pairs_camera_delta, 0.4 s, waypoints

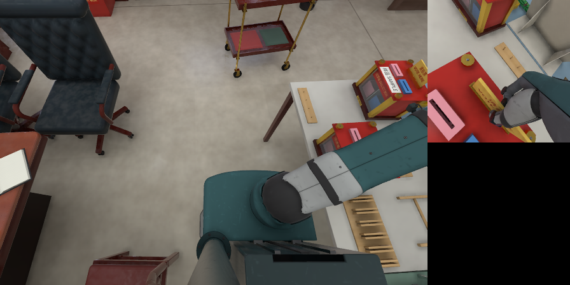R 685 10 744, -47 44 77, 85 0 52, 0, tips 16 45 122, 20 41 67, 4 40 65. Base. Head 0 66. Camera 1716, 0 -41 -91

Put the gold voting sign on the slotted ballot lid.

position x=+0 y=+2 z=+5 rotation rx=-0.1 ry=+0.0 rz=+0.0 thumb thumb_x=-1 thumb_y=+14 thumb_z=-5 index index_x=+1 index_y=-2 index_z=-1 middle middle_x=+0 middle_y=-1 middle_z=+0
